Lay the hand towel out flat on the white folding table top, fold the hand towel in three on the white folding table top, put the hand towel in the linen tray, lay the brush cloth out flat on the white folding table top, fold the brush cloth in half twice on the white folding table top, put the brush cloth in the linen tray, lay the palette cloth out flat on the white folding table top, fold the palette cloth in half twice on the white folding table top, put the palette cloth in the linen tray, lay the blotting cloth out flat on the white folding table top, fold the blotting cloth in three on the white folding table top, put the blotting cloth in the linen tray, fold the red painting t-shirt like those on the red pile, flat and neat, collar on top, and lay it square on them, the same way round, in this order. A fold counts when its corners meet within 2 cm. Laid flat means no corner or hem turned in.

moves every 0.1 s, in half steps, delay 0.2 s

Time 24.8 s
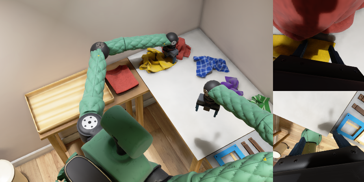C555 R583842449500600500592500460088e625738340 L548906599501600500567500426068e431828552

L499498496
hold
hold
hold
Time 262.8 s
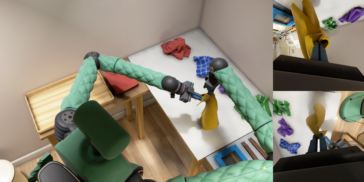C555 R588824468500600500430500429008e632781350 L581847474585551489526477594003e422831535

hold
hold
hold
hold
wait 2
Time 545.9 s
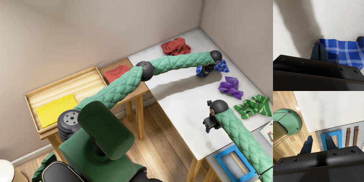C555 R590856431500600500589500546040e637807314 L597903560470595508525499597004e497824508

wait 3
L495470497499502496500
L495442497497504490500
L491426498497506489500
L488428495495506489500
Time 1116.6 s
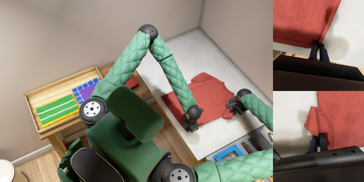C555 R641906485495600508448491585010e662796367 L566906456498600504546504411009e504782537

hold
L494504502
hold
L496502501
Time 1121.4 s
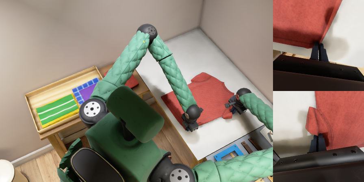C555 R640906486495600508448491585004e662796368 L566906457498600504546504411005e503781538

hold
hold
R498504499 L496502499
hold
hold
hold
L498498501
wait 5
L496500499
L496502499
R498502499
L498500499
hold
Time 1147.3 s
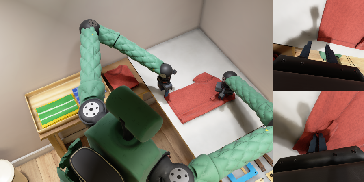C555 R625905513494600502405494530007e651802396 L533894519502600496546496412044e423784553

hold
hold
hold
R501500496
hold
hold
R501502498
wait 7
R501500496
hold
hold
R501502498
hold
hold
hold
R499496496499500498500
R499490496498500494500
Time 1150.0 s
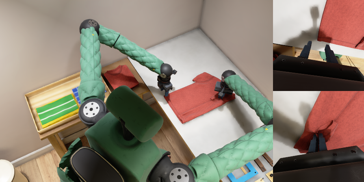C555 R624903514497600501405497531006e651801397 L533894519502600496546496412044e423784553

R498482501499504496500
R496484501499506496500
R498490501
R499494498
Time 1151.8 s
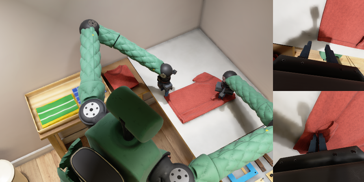C555 R625905513494600502405494530006e651802396 L533894519502600496546496412044e423784553

hold
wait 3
R499500496
hold
hold
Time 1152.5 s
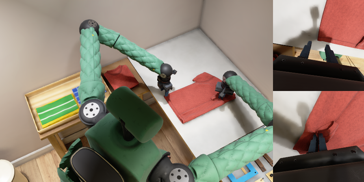C555 R625904513494600502405494530006e651802396 L533894519502600496546496412044e423784552

hold
R499500498
R499500498500500500503
R498498499
R497498497500500500506
R495498497
R496498499500500500503
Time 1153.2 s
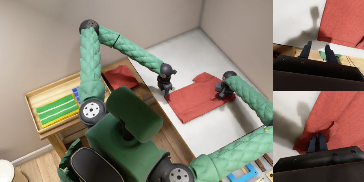C555 R625905514494600502405494530012e651802396 L533894519502600496546496412044e423784552

R496500499
R498500499500500500503
R496498499
R496498499500500500503
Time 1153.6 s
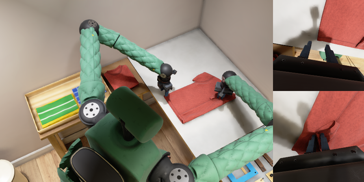C555 R624905514494600502405494530018e651802397 L533894519502600496546496412044e423784552

R496500499
R497500497502500501504
R495498497
R497500497500500500503
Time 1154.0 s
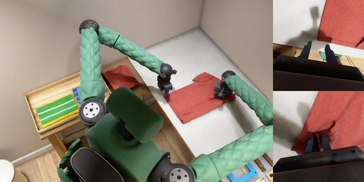C555 R623905514494600502405494530025e651802397 L533894519502600496546496412044e423784552

R496500499
hold
hold
hold
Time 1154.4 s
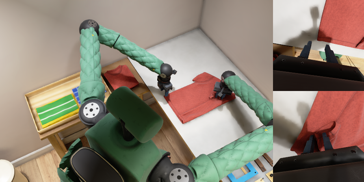C555 R623905514494600502405493530027e651802397 L533894519502600496546496412044e423784552

hold
R499496498499500498500
R499492498498500494500
R498488499498500492500
R499488498498500494500
hold
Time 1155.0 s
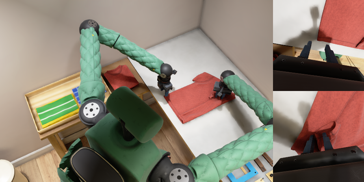C555 R623904514496600501405496530027e651802398 L533894519502600496546496412044e423784552

hold
hold
R500496494501500496500
R500496492500500492500
R499496490497500490500
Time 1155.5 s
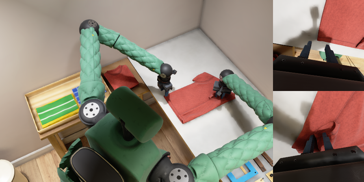C555 R623904514498600500405498530027e650800399 L533894519502600496546496412044e423784552

R499498490497500490500
R498500494
R499502496
hold
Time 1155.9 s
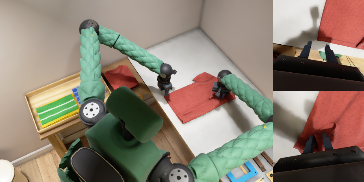C555 R622903513504600499405504530027e650798400 L533894519502600496546496412044e423784552

hold
hold
hold
R498498499500500500496
R498498499500500500492e489504520
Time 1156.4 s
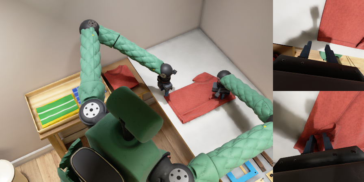C555 R622904513505600499405505530027e650798400 L533894519502600496546496412044e423784552

R496498499
R496496499500500500496
R495500497
R496496499500500500496
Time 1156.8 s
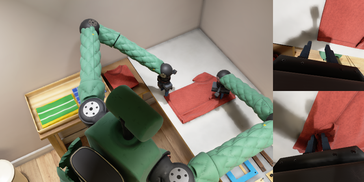C555 R622904513505600499405505530015e649797401 L533894519502600496546495412044e423783553

R495498497
R495498497500500500497
R496498499
R496498499500500500497
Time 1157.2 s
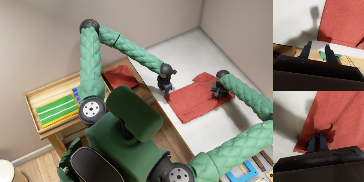C555 R621904513505600499405505530007e649797401 L533894519502600496546496412044e423783553

R496498499
R496498499500500500503
R498498499500500500495
R499498496
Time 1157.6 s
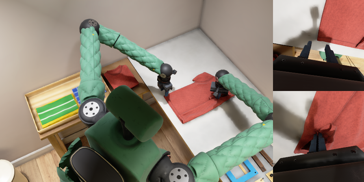C555 R620904514505600498405505530004e649797402 L533894519502600496546496412044e423783553

hold
hold
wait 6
R501490498501498504500
R503484497502500508500
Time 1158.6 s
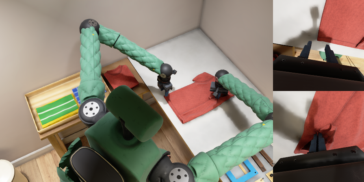C555 R620904514505600498405505530003e649797402 L533894519502600496546496412044e423783553

R503482497504502507500
R501482498
R501482498501502502500
R501484498
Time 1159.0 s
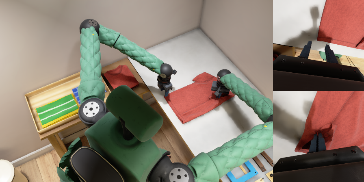C555 R620902514501600500405501531003e650798400 L533894519502600496546496412044e423783553

R501488498
hold
hold
hold
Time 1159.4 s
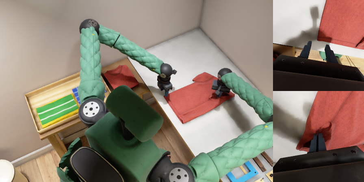C555 R620900514500600500405500531003e650797399 L533894519502600496546496412044e423783553

R505496496
R511496495
R513496494
R513496494
R515494493
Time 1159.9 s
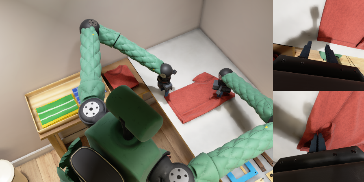C555 R622899513500600500405500531003e650797399 L533894519502600496546496412044e423783553

R514496492
R508496493
hold
hold
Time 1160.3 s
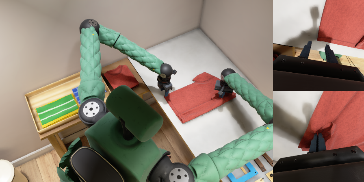C555 R625899512500600500405500531003e651797397 L533894519502600496546496412044e423783553

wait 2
R499498498500500500515
R499498498500500500505
hold
R501496498
hold
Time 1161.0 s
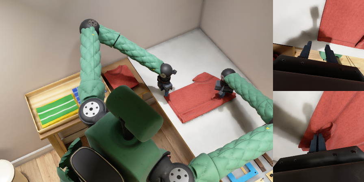C555 R625899512500600500405501531005e651797397 L533894519502600496546496412044e423783553

hold
hold
hold
hold
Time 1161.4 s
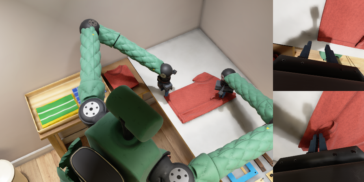C555 R625899512500600500405500531007e651797397 L533894519502600496546496412044e423783553

hold
R499498496502500499495
hold
hold
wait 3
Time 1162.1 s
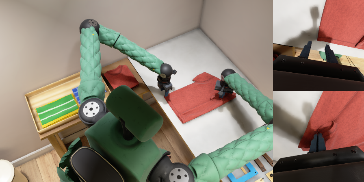C555 R625899512501600500405500531003e652797396 L533894519502600496546496412044e423783553

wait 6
R498490501500506500500
R495486504500510500500
R493484506500512500500e489500520 Le511506501
R493484506501514502500
R493484506501518502500
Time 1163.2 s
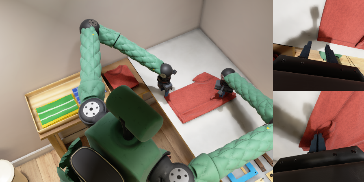C555 R625898513501600500406501535003e651796397 L533894519502600496546496412044e423783553

R494484508500520500500
R492488509500520500500
R492488509500518500500
hold
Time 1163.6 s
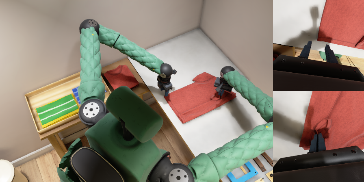C555 R623895515500600500411500546003e650795399 L533894519502600496546496412044e423783552

R498494499500504500500
hold
hold
R501496498
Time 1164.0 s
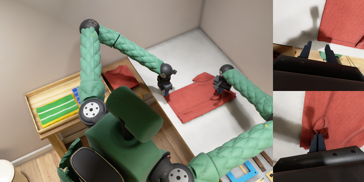C555 R622894516500600500415500553003e650794400 L533894519502600496546496412044e423783552

hold
R498496501500504500500
R495496506500514500500
R495494510500522500500e487506525
R493492511502524499500
R493492511499524498500
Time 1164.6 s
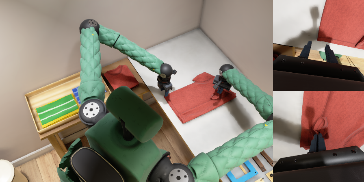C555 R622894517500600500418500557003e649795401 L533894519502600496546496412044e423783552

R493494511497522497500
R493494512494522495500
R495496512494522495500
R493496511492522494500
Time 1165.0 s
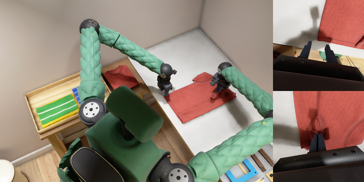C555 R620893520501600499429502570003e647793404 L533894519502600496546496412044e423783553

R494496508492522494500e471504548
R494496508492518494500 Le507512502
R497496503
hold
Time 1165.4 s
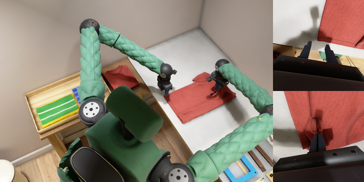C555 R619893523504600493441508581003e644792410 L533894519502600496546496412044e423783553

hold
hold
hold
R499496498
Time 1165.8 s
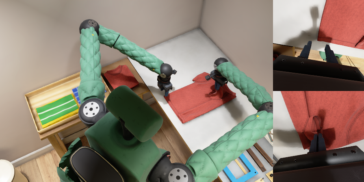C555 R619893524505599490445511583003e642792412 L533894519502600496546496412044e423784553

hold
hold
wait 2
R497500503497508497500
R492502509491514492500
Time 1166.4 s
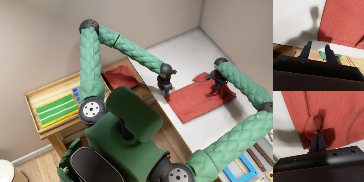C555 R619893524505599491445511583003e642792412 L533894519502600496546496412044e423784553

R491504511489514491500
R493504511489514491500
R492506509489516491500
R494506508488514489500
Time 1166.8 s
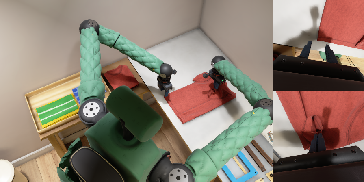C555 R617894526509598484453518586003e639792418 L533894519502600496546496412044e423784553

R494506508488514489500
R492506509488512489500e454518554
R492506509488512489500
R494506508488512489500
